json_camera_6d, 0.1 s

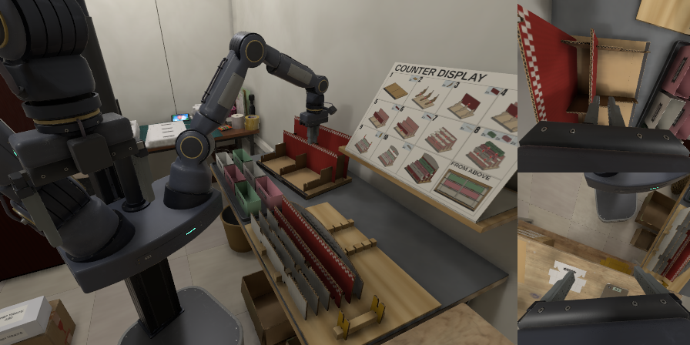R -207 53 355, 3 88 47, 67 -37 64, 110. L 223 -134 1090, 3 87 49, -86 27 -43, 15. Base. Camera 585, -4 -88 -47
{"right": {"position": [-0.207, 0.053, 0.355], "rotation": [-0.744, -0.294, 0.600, 0.667, -0.373, 0.645], "gripper": 0.110}, "left": {"position": [0.223, -0.134, 1.090], "rotation": [0.505, 0.404, -0.763, -0.863, 0.271, -0.427], "gripper": 0.015}, "base": [0.000, 0.000, 0.000]}

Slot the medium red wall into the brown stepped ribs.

{"right": {"position": [-0.207, 0.053, 0.355], "rotation": [-0.744, -0.293, 0.600, 0.667, -0.375, 0.644], "gripper": 0.110}, "left": {"position": [0.214, -0.113, 1.037], "rotation": [0.488, 0.419, -0.765, -0.872, 0.257, -0.416], "gripper": 0.015}, "base": [0.000, 0.000, 0.000]}
